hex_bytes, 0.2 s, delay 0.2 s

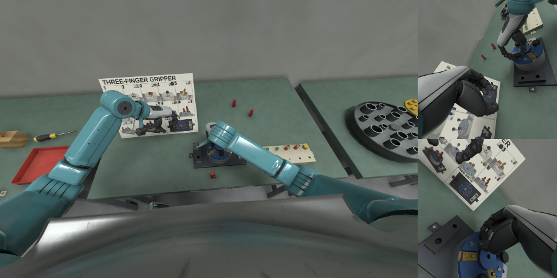R 12 548 334, 0 100 -1, -14 1 99, 18, tips 15 28 124, 25 61 125, 7 62 126. L -173 480 357, 0 100 0, -71 0 -70, 30, tips 15 -24 124, 24 -70 125, 6 -69 125. Base. Camera 651, 0 85 53, 100 0 0

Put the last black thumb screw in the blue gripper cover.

8037FE8037F37F22C0B6A80A8188007F58127F58007F17F5800800800800800800AF3800800800800800800800800800800800800
